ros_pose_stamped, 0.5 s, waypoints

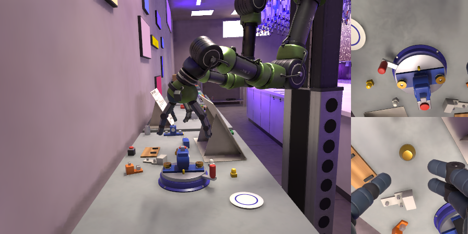R 484 -169 176, -1 2 -100, -73 69 2, 41, tips 0 -30 146, 12 28 146, -12 28 146. L 601 320 233, 0 0 -100, 86 -50 0, 126, tips 0 75 145, 12 -74 147, -12 -74 147. Base. Camera 797 1049 415, -23 -96 -18, -97 24 -4
right_pose: {position: {x: 0.4837, y: -0.1686, z: 0.1758}, orientation: {x: 0.395, y: -0.918, z: -0.009, w: 0.000}}
right_gripper: {position: 0.0405}
right_thumb: {thumb_x: 0.0000, thumb_y: -0.0295, thumb_z: 0.1455}
right_index: {index_x: 0.0115, index_y: 0.0281, index_z: 0.1465}
right_middle: {middle_x: -0.0115, middle_y: 0.0281, middle_z: 0.1464}
left_pose: {position: {x: 0.6010, y: 0.3200, z: 0.2332}, orientation: {x: -0.867, y: -0.498, z: 0.001, w: 0.000}}
left_gripper: {position: 0.1261}
left_thumb: {thumb_x: 0.0000, thumb_y: 0.0752, thumb_z: 0.1454}
left_index: {index_x: 0.0115, index_y: -0.0741, index_z: 0.1465}
left_middle: {middle_x: -0.0115, middle_y: -0.0741, middle_z: 0.1465}
base: {forward: 0.0000, left: 0.0000, turn_left: 0.000}

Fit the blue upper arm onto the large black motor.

right_pose: {position: {x: 0.4368, y: -0.3742, z: 0.1803}, orientation: {x: 0.194, y: -0.981, z: -0.015, w: 0.014}}
right_gripper: {position: 0.0410}
right_thumb: {thumb_x: 0.0000, thumb_y: -0.0298, thumb_z: 0.1455}
right_index: {index_x: 0.0115, index_y: 0.0285, index_z: 0.1466}
right_middle: {middle_x: -0.0115, middle_y: 0.0284, middle_z: 0.1464}
left_pose: {position: {x: 0.6010, y: 0.3198, z: 0.2333}, orientation: {x: -0.867, y: -0.498, z: 0.001, w: 0.000}}
